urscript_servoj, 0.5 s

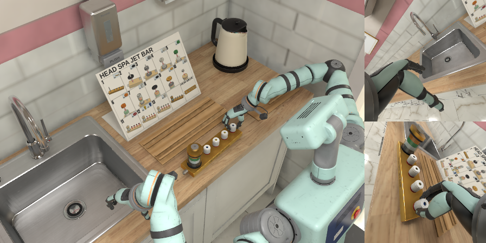R joints 98 72 -76 122 98 -60 47, 485 -108 51, -1 0 -100, 69 73 -1, 19, tips 12 22 104, 20 53 105, 5 54 105. L joints 133 125 -77 114 136 -125 83, 355 478 273, 0 1 -100, -91 -42 -1, 81, tips 13 10 103, 18 -89 104, 3 -90 105. Torso joints 179. Base. Camera -88 690 1118, 50 -46 -73, -68 -73 -1
servoj([1.7066, 1.2649, -1.3305, 2.1218, 1.7150, -1.0487, 0.8149]) # right
rq_move(196) # right
set_thumb([0.012, 0.022, 0.104]) # right
set_index([0.020, 0.053, 0.105]) # right
set_middle([0.005, 0.054, 0.105]) # right
servoj([2.3149, 2.1776, -1.3388, 1.9983, 2.3768, -2.1802, 1.4520]) # left
rq_move(0) # left
set_thumb([0.013, 0.010, 0.103]) # left
set_index([0.018, -0.089, 0.104]) # left
set_middle([0.003, -0.090, 0.105]) # left
set_torso([0.179])
set_base([0.000, 0.000, 0.0000])

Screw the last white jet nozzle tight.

servoj([2.0308, 1.0343, -1.6073, 2.1837, 1.7009, -1.7049, 2.3876]) # right
rq_move(243) # right
set_thumb([0.015, 0.037, 0.100]) # right
set_index([0.019, 0.047, 0.103]) # right
set_middle([0.005, 0.047, 0.102]) # right
servoj([2.3161, 2.1756, -1.3309, 1.9923, 2.3843, -2.1899, 1.4547]) # left
set_torso([0.177])
set_base([0.000, 0.000, -0.0002])
